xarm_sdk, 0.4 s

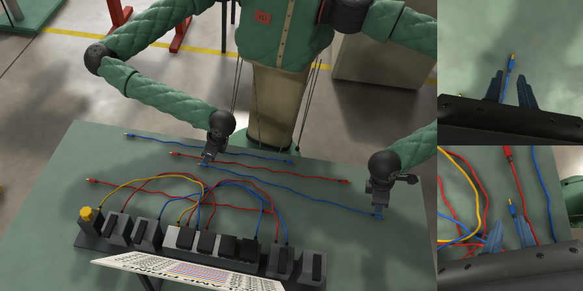R 613 -54 937, 3 -26 -97, -99 -11 -1, 27. L 553 543 937, -3 26 -97, 99 10 0, 27. Base. Camera 1284 293 1991, -55 -25 -79, -41 91 0
right.set_servo_cartesian([612.6, -54.3, 936.7, -179.6, -14.9, -84.0])
right.set_gripper_position(207)
left.set_servo_cartesian([553.1, 543.4, 936.9, 179.9, -15.2, 95.9])
left.set_gripper_position(207)
base.move(0.0, 0.0, 0.0)

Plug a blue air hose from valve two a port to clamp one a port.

right.set_servo_cartesian([610.6, -57.2, 923.7, -179.8, -15.0, -83.0])
left.set_servo_cartesian([554.0, 546.4, 923.8, 180.0, -15.2, 95.8])
base.move(0.0, -0.1, 0.0)
